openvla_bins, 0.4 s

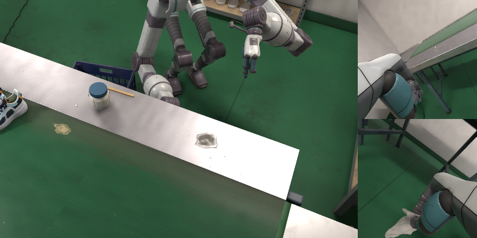R -70 157 1958, -3 64 77, -29 73 -62, 0, tips 20 36 153, 27 55 152, 9 56 79. L 300 -200 1609, -5 86 50, 0 -50 87, 0, tips 30 -54 100, 26 -60 154, 8 -54 93. Camera 1997, 4 -60 -80

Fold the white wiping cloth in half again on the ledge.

144 80 86 114 100 87 0 128 128 128 128 128 128 128 128 128 128 128 128 128 128 128 0 128 128 128 128 128 128 128 128 128
